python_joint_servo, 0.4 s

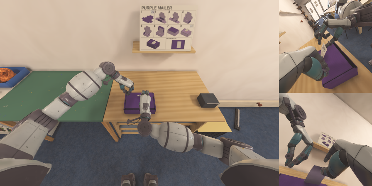R joints 31 34 -75 119 114 83 -81, 556 -29 985, 88 0 -47, 46 -19 87, 12, tips 21 33 154, 24 77 155, 9 55 93. L joints 49 37 -46 99 80 -77 -47, 606 96 947, 0 2 -100, -1 100 2, 0, tips 21 -51 152, 30 -64 154, 6 -62 153. Torso joints 566. Base. Head 0 50. Camera 107 0 1542, 64 0 -77, 0 -100 0
right.servo_j([0.548, 0.602, -1.309, 2.084, 1.983, 1.444, -1.411])
right.gripper.move(0.012)
right.move_thumb(0.021, 0.033, 0.154)
right.move_index(0.024, 0.077, 0.155)
right.move_middle(0.009, 0.055, 0.093)
left.servo_j([0.849, 0.652, -0.810, 1.722, 1.401, -1.349, -0.818])
left.gripper.move(0.000)
left.move_thumb(0.021, -0.051, 0.152)
left.move_index(0.030, -0.064, 0.154)
left.move_middle(0.006, -0.062, 0.153)
torso.move(0.566)
base.move(0.000, 0.000, 0.000)
head.move(-0.001, 0.874)

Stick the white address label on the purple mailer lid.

right.servo_j([0.536, 0.602, -1.316, 2.074, 1.966, 1.445, -1.397])
right.gripper.move(0.011)
right.move_thumb(0.020, 0.034, 0.154)
right.move_middle(0.009, 0.054, 0.093)
left.move_thumb(0.022, -0.060, 0.150)
left.move_index(0.029, -0.056, 0.152)
left.move_middle(0.006, -0.060, 0.153)
